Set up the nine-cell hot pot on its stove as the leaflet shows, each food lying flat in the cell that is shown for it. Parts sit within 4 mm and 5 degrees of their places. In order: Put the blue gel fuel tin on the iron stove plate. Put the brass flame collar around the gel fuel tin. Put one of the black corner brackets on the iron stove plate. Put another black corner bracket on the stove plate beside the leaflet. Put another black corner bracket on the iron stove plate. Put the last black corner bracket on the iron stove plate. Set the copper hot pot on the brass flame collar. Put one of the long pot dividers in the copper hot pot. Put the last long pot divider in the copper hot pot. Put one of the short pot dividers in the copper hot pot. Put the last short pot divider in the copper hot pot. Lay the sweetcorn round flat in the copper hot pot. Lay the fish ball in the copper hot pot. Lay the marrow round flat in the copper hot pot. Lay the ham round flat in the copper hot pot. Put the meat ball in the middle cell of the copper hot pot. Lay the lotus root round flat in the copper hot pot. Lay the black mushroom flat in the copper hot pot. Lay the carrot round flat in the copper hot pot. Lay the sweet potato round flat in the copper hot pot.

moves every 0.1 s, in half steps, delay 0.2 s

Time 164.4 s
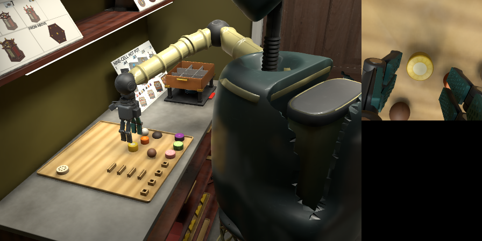C528 R442691566500600500547500588062e538603633

hold
hold
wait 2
R500500500
R501500503
hold
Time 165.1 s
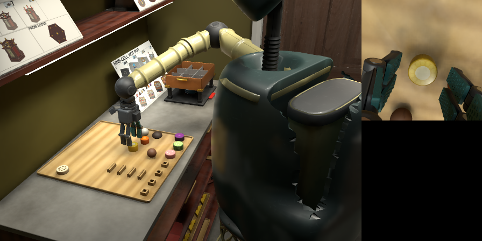C528 R442693566500600500548500588062e538604633

R500500500
hold
hold
R503510499
R503520499500498500500
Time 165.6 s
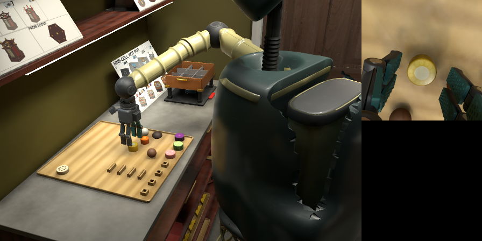C528 R442693566500600500548500588062e538604633

R501526498e497516501
R500522500e497518501
R500516500
R501508498
R501504498
